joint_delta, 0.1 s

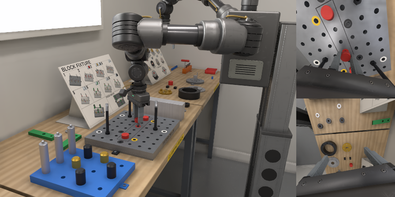R joints 135 42 -126 114 -75 28 -116, 470 -331 312, 0 0 -100, 100 3 0, 110. L joints 94 27 -115 114 -68 -6 43, 451 194 66, 0 0 -100, 74 -67 0, 29. Torso joints 806. Base. Camera 131 1215 514, 25 -92 -32, -96 -27 3

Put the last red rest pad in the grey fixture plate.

L485498496488507488490488
